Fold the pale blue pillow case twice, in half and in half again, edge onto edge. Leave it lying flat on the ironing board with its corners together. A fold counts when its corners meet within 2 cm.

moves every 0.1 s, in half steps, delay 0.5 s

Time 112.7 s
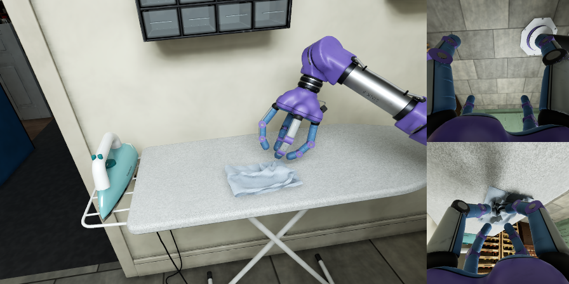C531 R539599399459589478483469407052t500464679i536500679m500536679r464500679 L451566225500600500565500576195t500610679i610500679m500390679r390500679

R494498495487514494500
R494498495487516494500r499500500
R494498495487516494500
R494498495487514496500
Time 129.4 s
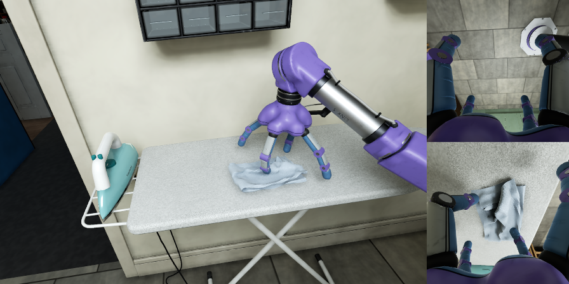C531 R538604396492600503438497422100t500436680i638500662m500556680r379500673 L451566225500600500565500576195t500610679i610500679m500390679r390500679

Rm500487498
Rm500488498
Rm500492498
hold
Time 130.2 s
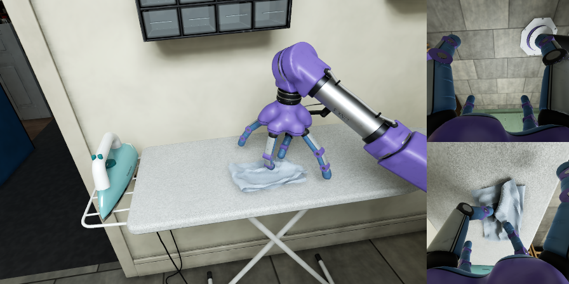C531 R538604396492600503438497422038t500473679i638500662m500530680r379500673 L451566225500600500565500576195t500610679i610500679m500390679r390500679

R506490514500498504500
R515494525499496506500
R518498531498496508500
R516498532499496511500
R516496532499496511500
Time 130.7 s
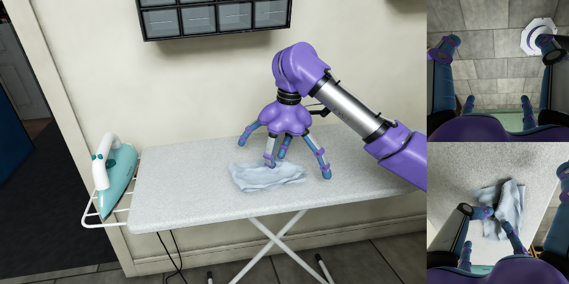C531 R538603396492600503438497422035t500473679i638500662m500528679r379500673 L451566225500600500565500576195t500610679i610500679m500390679r390500679

R517496530499496511500
R509496518
R504498506
hold
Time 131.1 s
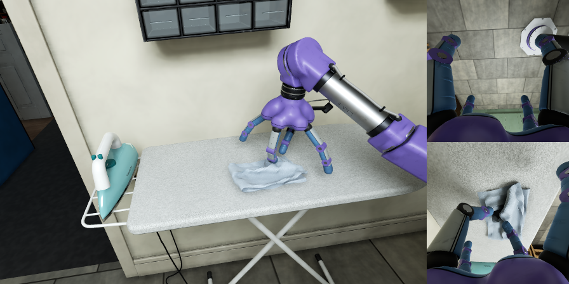C531 R540602401487599502440494420035t500473679i638500662m500528679r379500673 L451566225500600500565500576195t500610679i610500679m500390679r390500679

hold
hold
R497504496498514499500
R495506496496526498500
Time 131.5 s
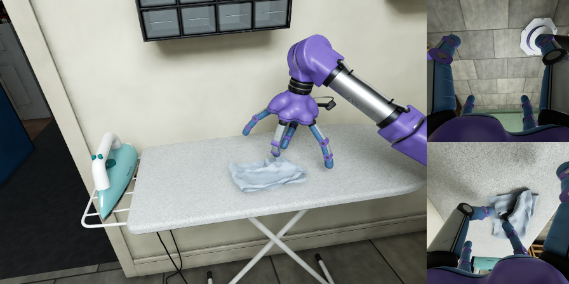C531 R543602406481598502442490419035t500473679i638500662m500528679r379500673 L451566225500600500565500576195t500610679i610500679m500390679r390500679

R495506496495532497500
R495504497496532498500
R495504496496532498500
R495504496496532498500
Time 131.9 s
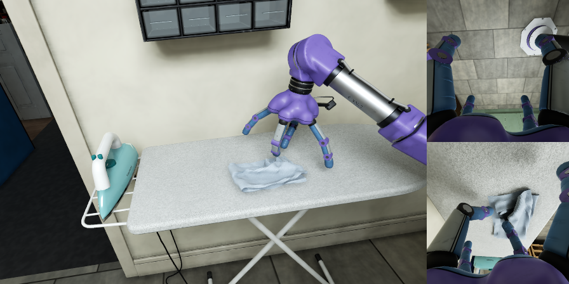C531 R542602406481598502440490421035t500473679i638500662m500528679r379500673 L451566225500600500565500576195t500610679i610500679m500390679r390500679

R495506496496532498500
R495506496496528498500
R497514496496518498500
R498520499
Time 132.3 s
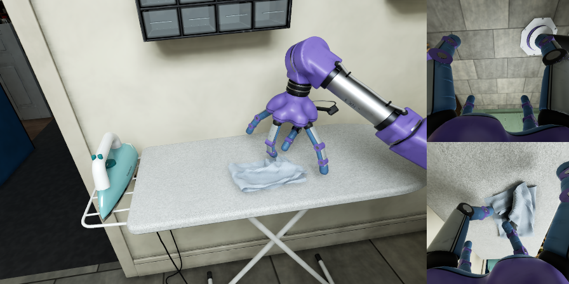C531 R541603405483599503423489438035t500473679i638500662m500528679r379500673 L451566225500600500565500576195t500610679i610500679m500390679r390500679

R500522500
R500514500
R500506500
hold
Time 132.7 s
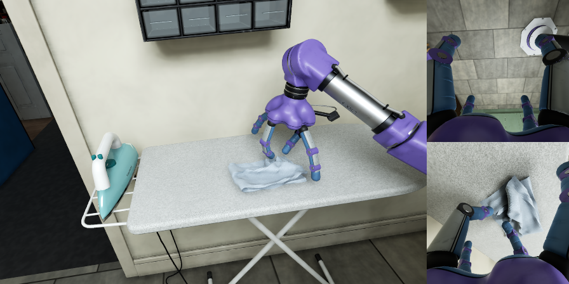C531 R541604404485599504412488454035t500473679i638500662m500528679r379500673 L451566225500600500565500576195t500610679i610500679m500390679r390500679

hold
hold
Rt500513500m500492500
Rt500514499m500491499
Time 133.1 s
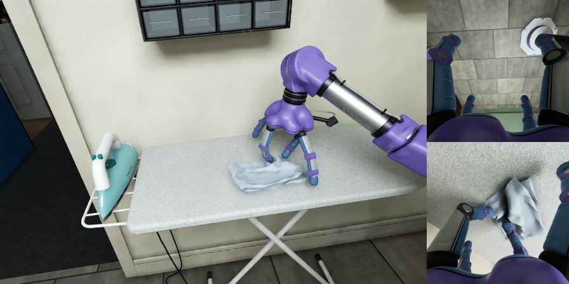C531 R541608404485599503412488455035t500473679i638500662m500528679r379500673 L451566225500600500565500576195t500610679i610500679m500390679r390500679

Rt500516497m500490498
Rt500520491m500488496
Rt500517492m500488496
Rm500488495
Rm500487495
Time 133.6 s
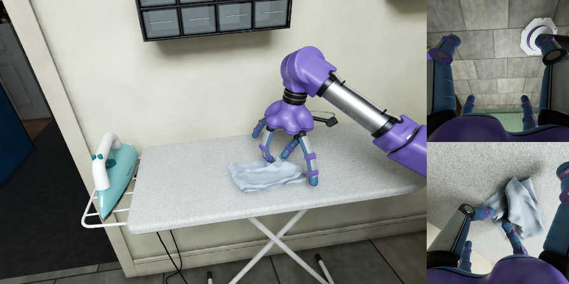C531 R541608404485599503412488455021t500482679i638500662m500523679r379500673 L451566225500600500565500576195t500610679i610500679m500390679r390500679

Rm500486493
Rm500486493
Rm500485492
hold
